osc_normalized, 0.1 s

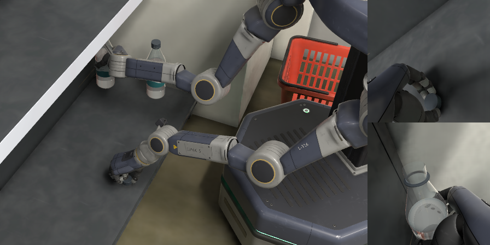R 431 -672 102, 43 -61 -67, -82 -57 0, 54, tips 15 13 124, 21 80 125, 4 84 125, -13 82 122, -28 79 109. L 505 -216 15, 0 1 -100, -83 56 0, 22, tips 16 -26 124, 23 -64 125, 6 -63 125, -11 -43 56, -22 -42 51. Camera 776 730 1224, -30 -64 -70, -92 39 4

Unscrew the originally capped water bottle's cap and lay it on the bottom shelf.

[0.000, 0.000, 0.000, 0.000, 0.000, 0.000, 0.19, 0.000, 0.000, 0.000, 0.000, 0.000, 0.000, 0.000, 0.000, 0.000, 0.000, 0.000, 0.000, 0.000, 0.000, 0.000, 0.000, 0.000, 0.000, 0.000, 0.000, 0.000, 0.85, 0.000, 0.000, 0.000, 0.000, 0.000, 0.000, 0.000, 0.000, 0.000, 0.000, 0.000, 0.000, 0.000, 0.000, 0.000]
